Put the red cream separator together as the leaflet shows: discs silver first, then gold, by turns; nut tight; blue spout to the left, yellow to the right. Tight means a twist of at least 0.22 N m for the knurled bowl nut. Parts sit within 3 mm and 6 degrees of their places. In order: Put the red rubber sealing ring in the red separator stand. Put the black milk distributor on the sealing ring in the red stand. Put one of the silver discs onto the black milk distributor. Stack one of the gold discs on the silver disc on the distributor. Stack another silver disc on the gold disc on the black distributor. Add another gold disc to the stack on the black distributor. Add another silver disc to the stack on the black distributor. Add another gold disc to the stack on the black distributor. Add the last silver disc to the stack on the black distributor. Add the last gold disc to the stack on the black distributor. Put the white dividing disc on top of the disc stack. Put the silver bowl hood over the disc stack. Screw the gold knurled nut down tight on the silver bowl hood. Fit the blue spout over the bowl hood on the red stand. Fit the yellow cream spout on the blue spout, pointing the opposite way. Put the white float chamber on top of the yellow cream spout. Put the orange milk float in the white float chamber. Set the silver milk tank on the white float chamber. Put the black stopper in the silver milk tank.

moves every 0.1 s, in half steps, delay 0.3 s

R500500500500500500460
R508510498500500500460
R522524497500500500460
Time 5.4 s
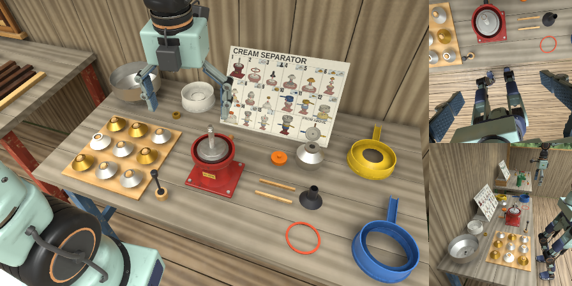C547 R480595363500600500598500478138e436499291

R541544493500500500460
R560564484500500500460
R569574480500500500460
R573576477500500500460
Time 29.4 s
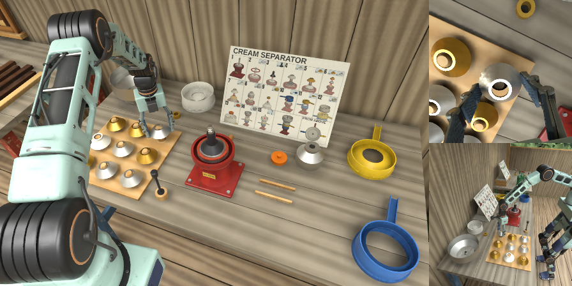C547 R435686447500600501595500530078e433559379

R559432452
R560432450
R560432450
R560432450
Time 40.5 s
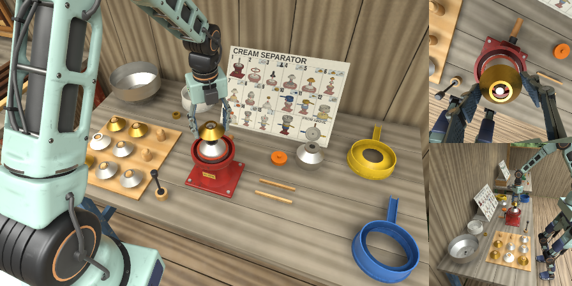C547 R486648404499600500596500530078e458519347

R500522500
R498522500
R498522498
R500522498
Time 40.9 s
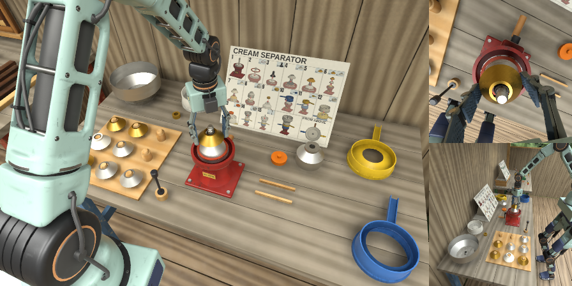C547 R486655404499600500596501530078e459521350

R502522498
R502518500
R500512502
R500506502
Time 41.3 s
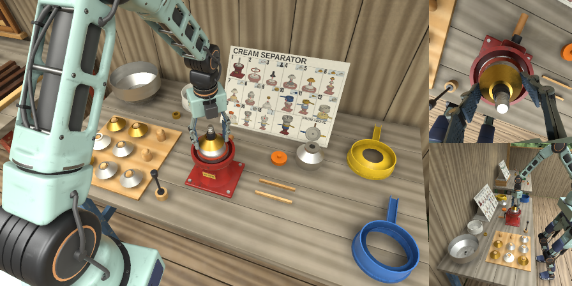C547 R486660404500600500596500530078e460524352

hold
hold
R500502500500500502514
R500502500500500502513
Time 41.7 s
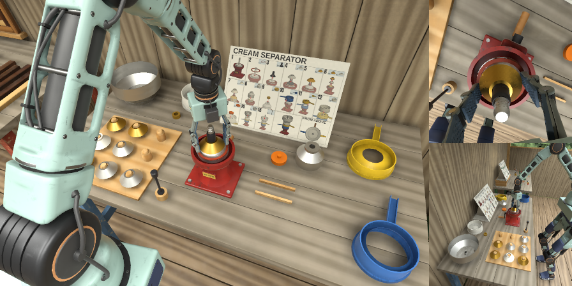C547 R486662404500600500596500530078e461525353

hold
hold
hold
hold
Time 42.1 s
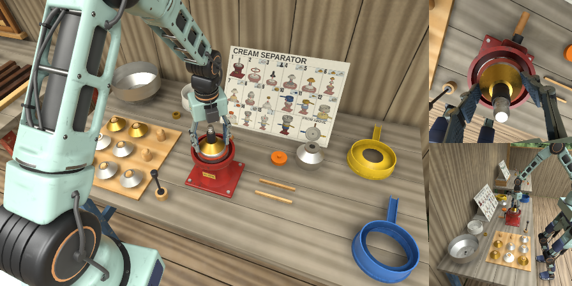C547 R486663404499600500596501530084e462525353

R500490500
R502472500
R500446500e479474478
R495422505e473464469
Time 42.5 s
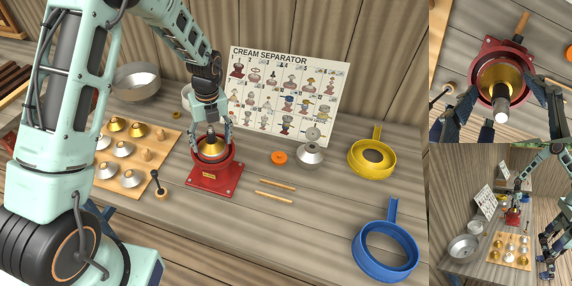C547 R486663404499600500596501530092e462525353

R480412511
R462420513
R439446520
R418478529
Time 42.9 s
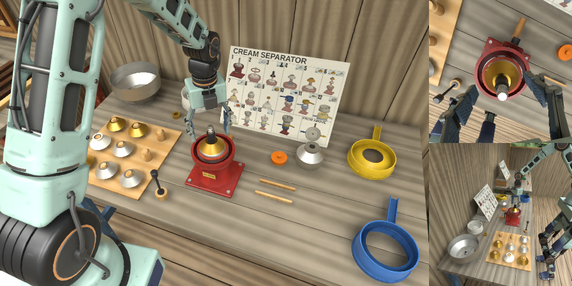C547 R485649405499600501596501529092e458520348

R409508531498498498505
R410528528
R414540528500500500500
R414548529500500502497
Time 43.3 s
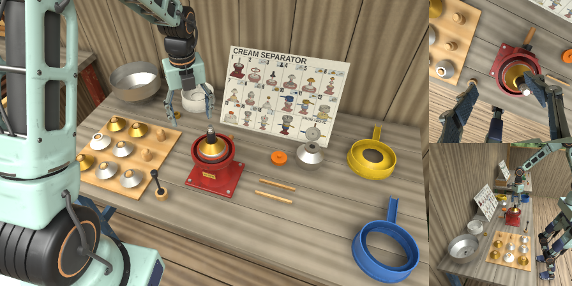C547 R470639410499600501595501530092e450515344

R414552528
R414552528
R415552525
R416552527502500500500
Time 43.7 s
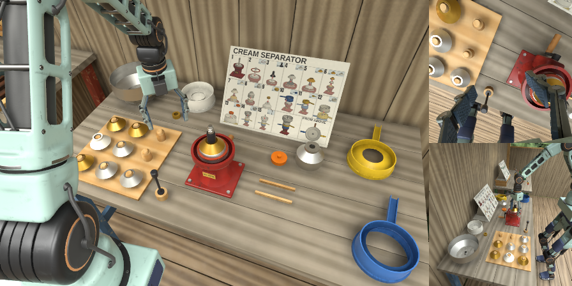C547 R453647415500600500595501530097e443519351

R416554529
R415552531
R414550529
R416548527
